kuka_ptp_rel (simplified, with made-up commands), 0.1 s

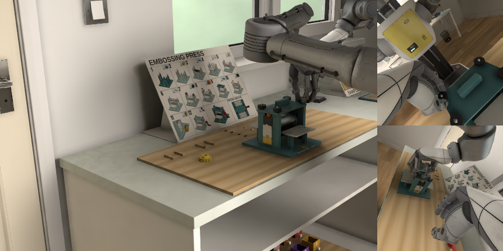R joints 89 88 -76 123 111 -50 -6, 565 -255 956, 1 0 -100, 51 86 1, 29, tips 15 28 134, 25 73 135, 7 73 135, -11 43 71. L joints 97 23 -70 80 133 -108 -107, 529 -48 913, 0 0 -100, 98 -20 0, 17, tips 16 -34 134, 26 -66 135, 7 -67 135, -11 -47 60. Torso joints 554. Base. Camera -282 1229 1281, 69 -67 -29, -70 -71 -3

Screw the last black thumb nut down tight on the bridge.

R: PTP_REL {A1 -0.03, A2 -0.01, A3 -0.03, A4 0.03, A5 -0.07, A6 0.05, A7 0.02}
L: PTP_REL {A1 0.68, A2 0.75, A3 -1.25, A4 0.08, A5 1.40, A6 2.00, A7 1.09}
L: GRIP(17.5)
L: SET_thumb({thumb_x 0.0, thumb_y 2.1, thumb_z 0.0})
L: SET_index({index_x 0.1, index_y -1.0, index_z 0.0})
L: SET_middle({middle_x 0.0, middle_y -1.5, middle_z 0.0})
